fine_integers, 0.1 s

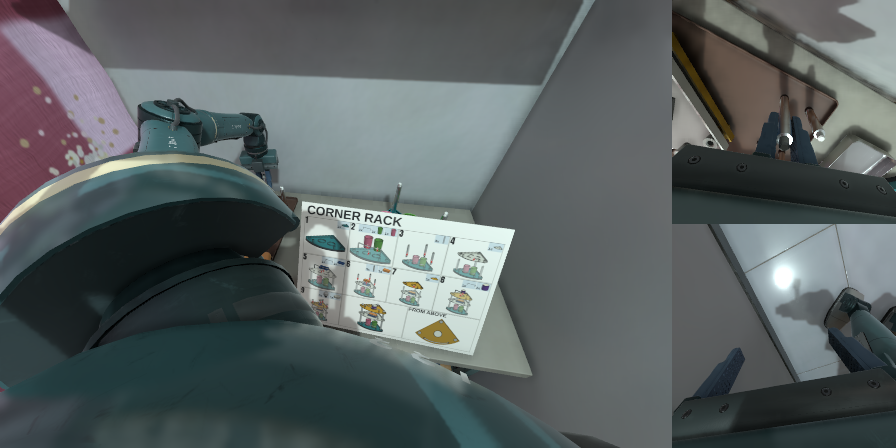R 32 -377 443, 1 -3 -100, -53 85 -3, 110. L 296 736 902, 0 0 -100, 84 -54 0, 15. Base. Head 52 46. Camera 79 63 1382, 43 55 -72, 78 -62 0
3214,-37679,44323,-8594,30166,-483,11000,29626,73570,90209,-27567,-14986,1,1471,0,0,0,9014,8008

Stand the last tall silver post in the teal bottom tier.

3214,-37676,44324,-8595,30167,-483,11000,29590,73594,90653,-27575,-14986,0,0,7,1,-1,9011,8008
